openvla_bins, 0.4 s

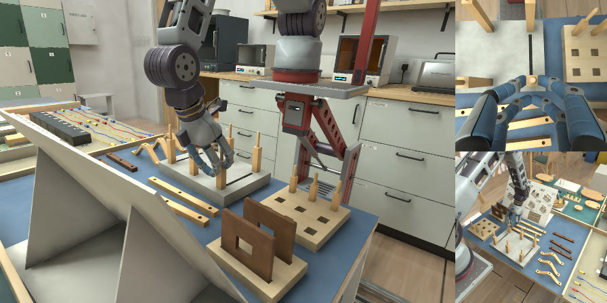R -29 35 627, 28 75 60, 72 25 -65, 12, tips 19 -12 147, 18 16 146, -18 6 144, -18 -5 144. Base. Camera 356, 3 -93 -36

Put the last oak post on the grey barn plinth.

128 128 128 128 128 128 249 128 81 129 128 183 131 128 177 132 128 73 130 128 128 128
